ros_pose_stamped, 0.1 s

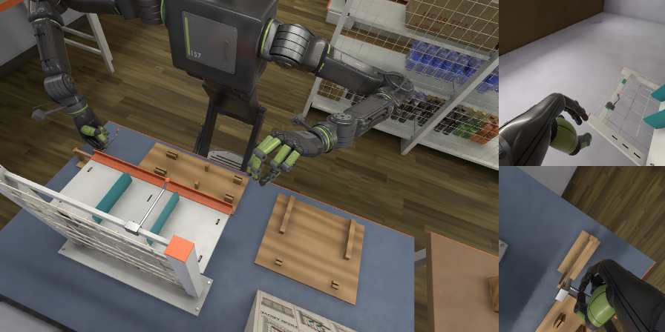R 377 -247 886, 12 86 -50, 1 -50 -86, 0, tips 18 37 106, 20 52 108, 6 45 63, -10 43 56, -22 42 51. L 458 282 1199, 83 -30 -48, -27 53 -80, 22, tips 15 -28 124, 24 -65 126, 6 -65 125, -10 -40 66, -21 -39 59. Base. Camera 734 313 1632, -55 -11 -83, -36 93 11
right_pose: {position: {x: 0.3773, y: -0.2467, z: 0.8860}, orientation: {x: -0.865, y: 0.025, z: -0.055, w: 0.498}}
right_gripper: {position: 0.0000}
right_thumb: {thumb_x: 0.0179, thumb_y: 0.0372, thumb_z: 0.1063}
right_index: {index_x: 0.0201, index_y: 0.0520, index_z: 0.1079}
right_middle: {middle_x: 0.0064, middle_y: 0.0445, middle_z: 0.0631}
right_ring: {ring_x: -0.0101, ring_y: 0.0434, ring_z: 0.0557}
right_little: {little_x: -0.0219, little_y: 0.0417, little_z: 0.0508}
left_pose: {position: {x: 0.4581, y: 0.2821, z: 1.1994}, orientation: {x: -0.336, y: 0.791, z: -0.347, w: 0.375}}
left_gripper: {position: 0.0215}
left_thumb: {thumb_x: 0.0147, thumb_y: -0.0285, thumb_z: 0.1244}
left_index: {index_x: 0.0237, index_y: -0.0650, index_z: 0.1256}
left_middle: {middle_x: 0.0061, middle_y: -0.0650, middle_z: 0.1249}
left_ring: {ring_x: -0.0096, ring_y: -0.0400, ring_z: 0.0656}
left_little: {little_x: -0.0214, little_y: -0.0388, little_z: 0.0595}
base: {forward: 0.0000, left: 0.0000, turn_left: 0.000}

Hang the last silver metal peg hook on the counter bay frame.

right_pose: {position: {x: 0.3781, y: -0.2467, z: 0.8911}, orientation: {x: -0.865, y: 0.025, z: -0.055, w: 0.498}}
right_thumb: {thumb_x: 0.0178, thumb_y: 0.0410, thumb_z: 0.1048}
right_index: {index_x: 0.0205, index_y: 0.0471, index_z: 0.1047}
right_middle: {middle_x: 0.0064, middle_y: 0.0446, middle_z: 0.0631}
right_ring: {ring_x: -0.0102, ring_y: 0.0437, ring_z: 0.0555}
right_little: {little_x: -0.0215, little_y: 0.0417, little_z: 0.0508}
left_pose: {position: {x: 0.4582, y: 0.2821, z: 1.1993}, orientation: {x: -0.336, y: 0.791, z: -0.347, w: 0.375}}
left_gripper: {position: 0.0217}
left_thumb: {thumb_x: 0.0146, thumb_y: -0.0281, thumb_z: 0.1244}
left_index: {index_x: 0.0236, index_y: -0.0652, index_z: 0.1255}
left_middle: {middle_x: 0.0062, middle_y: -0.0653, middle_z: 0.1249}
left_ring: {ring_x: -0.0096, ring_y: -0.0402, ring_z: 0.0651}
left_little: {little_x: -0.0213, little_y: -0.0388, little_z: 0.0595}
